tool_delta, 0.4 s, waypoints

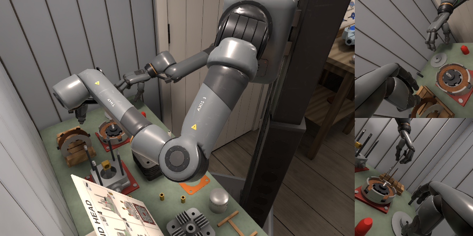R -222 654 876, -45 87 -21, -79 -50 -35, 64, tips 17 6 124, 27 86 125, 6 87 125, -13 40 67. L -335 576 662, -19 98 4, 29 9 -95, 10, tips 16 -34 123, 25 -60 124, 6 -60 124, -13 -40 67. Base. Camera 743, -1 66 75, 100 2 0

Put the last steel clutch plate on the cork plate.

R500500500500500500501t500499500i500500500r500501499 L462533535512515466499t500500500i500500500m500500500r500500500 B500500500
